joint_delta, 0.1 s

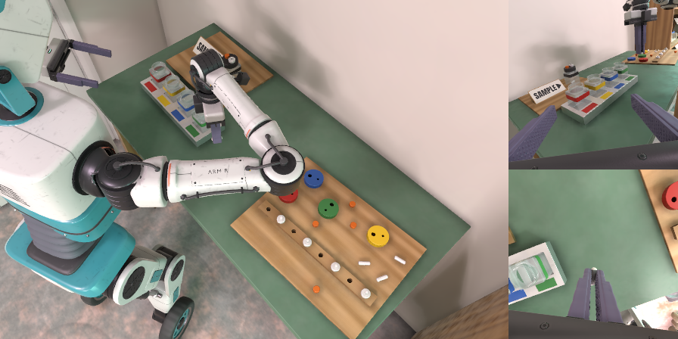R joints 88 64 -78 125 -84 99 -64, 359 -260 119, -1 0 -100, -81 -59 1, 8. L joints 41 81 -66 106 -9 43 -108, 444 202 118, 33 -92 -21, -94 -33 0, 128. Torso joints 357. Base. Camera -199 -640 996, 48 23 -84, 43 -90 0

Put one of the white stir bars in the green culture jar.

R504402497431487504537499 L500500500500501501499500 B500500500
